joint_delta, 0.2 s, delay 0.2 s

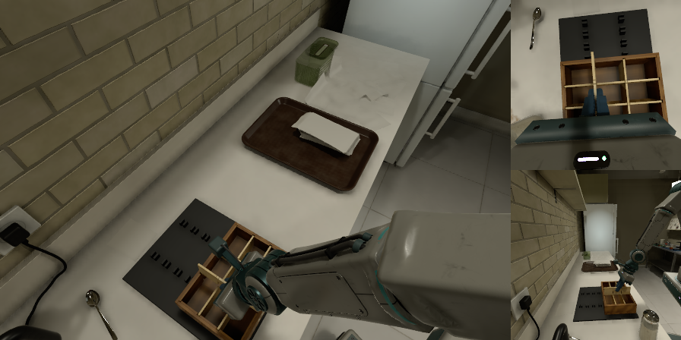R joints -26 24 -5 129 21 1 -16, 513 169 107, 43 13 -89, 29 -96 0, 3. Torso joints 580. Camera 340 254 734, 46 -41 -78, -65 -76 1

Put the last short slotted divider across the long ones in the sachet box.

R537540543503494453501497
